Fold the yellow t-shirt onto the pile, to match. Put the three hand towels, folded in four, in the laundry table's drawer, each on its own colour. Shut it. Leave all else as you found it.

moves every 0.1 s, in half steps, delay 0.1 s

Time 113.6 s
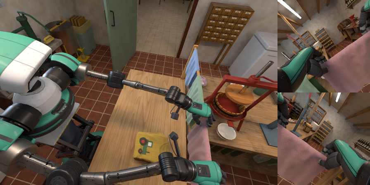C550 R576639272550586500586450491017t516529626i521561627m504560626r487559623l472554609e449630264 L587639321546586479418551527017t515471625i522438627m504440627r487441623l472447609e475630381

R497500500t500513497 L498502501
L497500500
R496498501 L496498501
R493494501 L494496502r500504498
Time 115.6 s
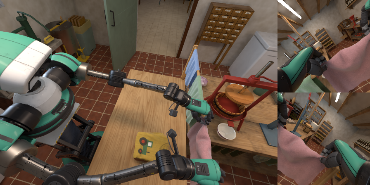C550 R573635272550587500586450491002t515539624i521554625m504557624r487552622l472553609e448630261 L584635321546586479418550527000t516460623i521445625m504446625r488445621l472447609e475631384

Rr500499500l500499500 Lt500497499m500501500
Rm500499500
Rt500505498
hold
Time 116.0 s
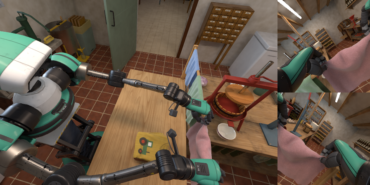C550 R573635272550587500586450491002t515539624i521554625m504557624r487551622l472553609e448630261 L584635321546586479418550527000t516460623i521445625m504447625r488445621l472448609e475631384

Rr500499500
hold
hold
hold
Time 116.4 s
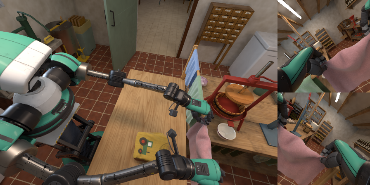C550 R573635272550587500586450491001t515539623i521554625m504557625r487550622l472552609e448630261 L584635321546586479418550527000t516460623i521445625m504447625r488445621l472448609e475631384

hold
hold
hold
hold
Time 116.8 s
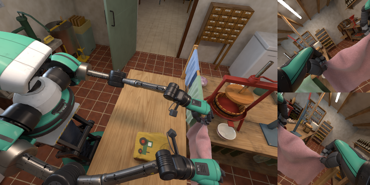C550 R573635272550587500586450491001t515539623i521554625m504557625r487550622l472552609e448630261 L584635321546586479418550527000t516460623i521445625m504447625r488445621l472448609e475631384

hold
R500496500 L498496501
R498484497t501512496i499492497m501497499 L498484504t501491497i499506498m501503499r500501500
R495470494500500497500t502522491i499487495m501494498r500498499 L498470507500500497500t502481492i499511496m501506498r500502499
R495456494498500494500t503527487i499484493m501493497e497482490 L498456507499500493500t503475488i499514494m501508496r500503499
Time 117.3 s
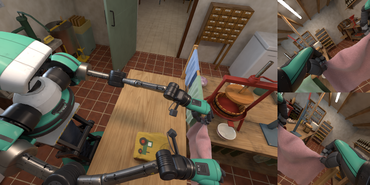C550 R573634272550587500586450491001t515539623i521554625m504556625r487550622l472552609e448629261 L584634322546586479418550527000t516460623i521445625m504447625r488445621l472448609e476631384

R496448498498500494500t503527487m500493497e498476494 L497448502499500493500i499515494
R496442501499500493500t503527487i498483493r501498499l500499500 L496442501498500494500t503475488l501501500
R494440502499500493500 L494440499498500494500r500501500
R493440501499500493500t502527487r501498499 L494442499499500493500i498516493m500508496
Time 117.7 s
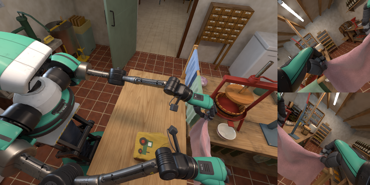C550 R573624271554584499584446492000t516540623i524554625m504556624r488548621l472552609e448625260 L584624322549584479420554527000t516459623i522445625m504448625r488448620l472448609e476627385

R494440502498500494500t503528487m501492497l500499500 L493442501499500493500r500501500l500501500
R493444501498500494500 L491444502499500493500t503475487
R488444502498500491500i495483492 L488442504498500491500r500501500e503478513
R484444502498500491500t505524488m500490496l500499500 L484442505498500491500i500517493e503484513
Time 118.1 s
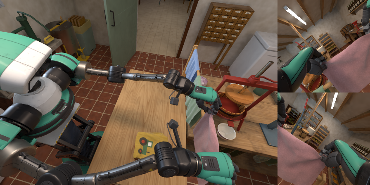C550 R572612271557582498582443492000t514544622i525553626m504556625r489546620l472551609e448621260 L583612322553582478423558526000t515458623i520445625m504448625r488449620l473450609e476623385

R480442503498502491500i496482492 L481440505497500493500r500501500e500488513
R475440504498500491500 L475442504497500493500e501490517
R472442507498500491500i500480492 L472444507498500491500m501507497r500501500l500501500e502492522
R468446508499500493500 L468448508499500493500e501498517
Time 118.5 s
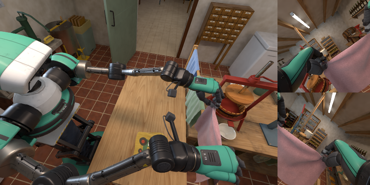C550 R568600272563578497578437493000t511546622i523551625m503558626r489546620l472550609e446619258 L579600323558578476426563525000t517458623i524445625m504450624r488450620l473450609e476620388

R468452511498500494500 L468452508499500493500t501475488r500501500e501500514
R466462509499500496500 L465464507e501504517
R465470507t508523489l500499500 L463474509499500498500r500501500e502506522
R459480507 L460480511t501474487m500507497e502508524
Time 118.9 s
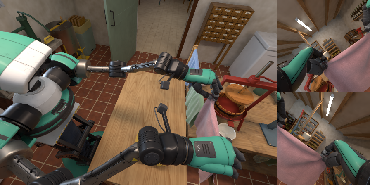C550 R562590274566575496575434493000t510546622i522550625m503557626r489546620l472550609e445618254 L573591325562575476429566525000t518458623i524445625m504450624r488451620l472451609e477620392

R453486509 L455486511i495517493r500501500
R446490512 L446488512
R439492513500500500500t508523488 L439492513t502474487i496518493r500501500
R433492512e477508465 L436494513i500519492
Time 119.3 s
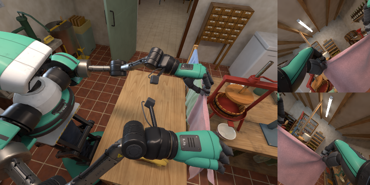C550 R553587276566575496574433493000t510546622i522550625m503558626r489546620l472549609e442619249 L564587327562574476430567524000t516457623i520444626m503452624r488452620l472451609e477623397

R433492512e474506464 L434494514r500501499
R436496513 L436496513i500520491m502506497r500501499
R439500513 L438498512t500475487i492518492
R442508513 L442504513i490517493
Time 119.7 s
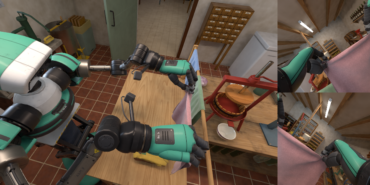C550 R539586278567574496574433493000t510546622i522550625m503558626r489546620l472549609e437621242 L550586330562574476430567524000t519455622i530446626m504454623r488453620l472451609e477627403

R442518513500498503500 L442516513m500505497e495514529
R443532512499498506500 L443530512502500506500i494520491
R443540512501500507500 L443542512
R448546511502500509500 L448546511502502509500
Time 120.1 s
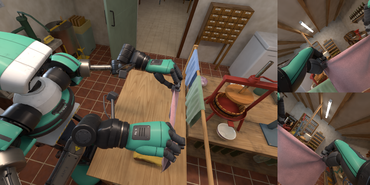C550 R527589281566575496575434493000t510546622i522550625m503558626r489546620l472549609e432625237 L538589332562575476429566524000t519455622i526444627m504453623r488453619l472451609e476630409

R452546510502500509500 L455546511502500509500i490518492
R461542508 L462540507
R469532507502500506500 L469532507502500506500
R483518504 L483516504i498522491
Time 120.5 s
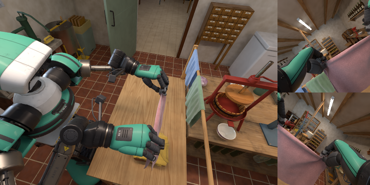C550 R517599283563578497577437493000t510546622i522550625m503558626r489546620l472549609e427629232 L528599334559578477426563525000t517454622i522442627m504453623r488453619l472451609e474636413

L494506502
hold
hold
hold
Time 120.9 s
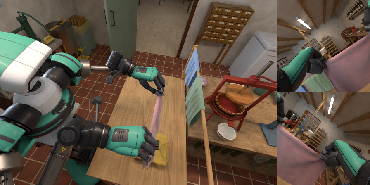C550 R515601284561579498579439492000t510546622i522550625m503558626r489546620l472549609e426630232 L526601335557579477425561525000t518454622i518441627m504453623r488453619l472451609e474637414

hold
hold
hold
hold
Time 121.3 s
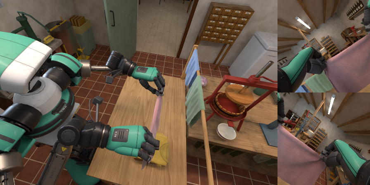C550 R515601284561579498579439492000t510546622i522550625m503558626r489546620l472549609e426630232 L526601335557579477425561525000t518454622i518441627m504453623r488453619l472451609e474637414

hold
R500504500 L500502500
R503514500e508522504 L500514500e504522492
R503528500e516546510 L500528500e508544484
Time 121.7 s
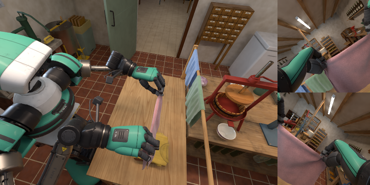C550 R515601284561579498579439492000t510546622i522550625m503558626r489546620l472549609e426630232 L526601335557579477425561525000t518454622i518441627m504453623r488453619l472451609e474637414

R504544499e523568513 L502544499e511564478
R503550498498500501500e522574511 L503550498e509568480
R502560499e517576509 L504560499e509572483
R502554499500500500500e516568508 L502554499500500500500e509566485
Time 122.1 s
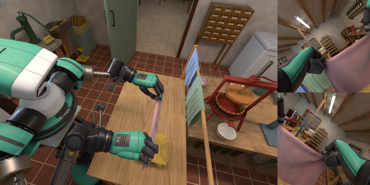C550 R516611284561580497579439492000t510546622i522550625m503558626r489546620l472549609e430642233 L527611335557579477425561525000t518454622i518441627m504453623r488453619l472451609e475649411

R500544500e517560505 L500544500e512556486
R500540500e519554505 L498540501e513552487
R500544500e519558505 L498544501e513556487
R500546500e519560505 L500548500501500502500e514558486
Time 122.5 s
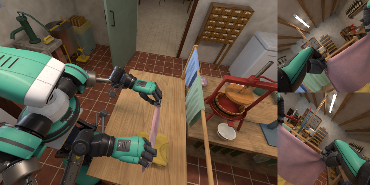C550 R516621284561579497579439492000t510546622i522550625m503558626r489546620l472549609e433656235 L527621335557579477425561526000t518454622i518441627m504453623r488453619l472451609e477661408

R500546500e521558507 L500544500e516554485
R500540500e522556505 L500540500e516552485
R498542501e523556507 L500540500e516554485
R498540501e523556507 L498542501e516556485
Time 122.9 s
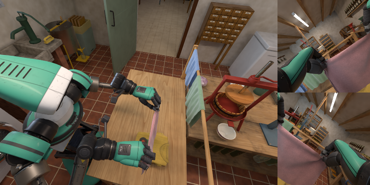C550 R516631283561579498579439492000t510546622i522550625m503558626r489546620l472549609e437668236 L527631335556580477425560526000t518454622i518441627m504453623r488453619l472451609e480673405

R497542500e523556507 L498542501e518556483
R497538500e527556509 L497538500e518554481
R496532501e530554512 L497532500e520550477
R496522501e533542512 L496520501499500498500e521540475
